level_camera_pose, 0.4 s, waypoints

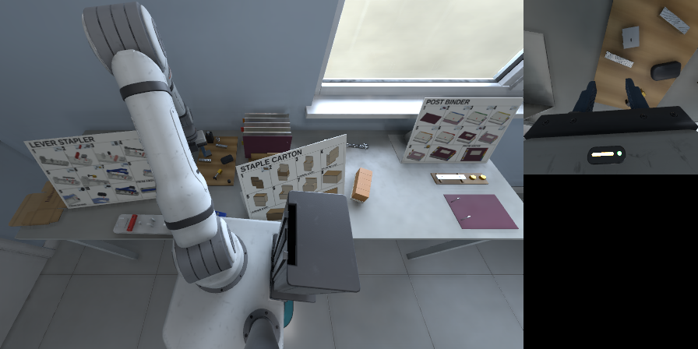R -287 700 539, 0 100 0, 93 1 37, 48. Base. Head -85 58. Camera 793, 0 85 53, 100 0 0
R428675385500600500593501537048 B500500500 E500500

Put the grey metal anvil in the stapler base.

R431684402500600500590500543051 E504501
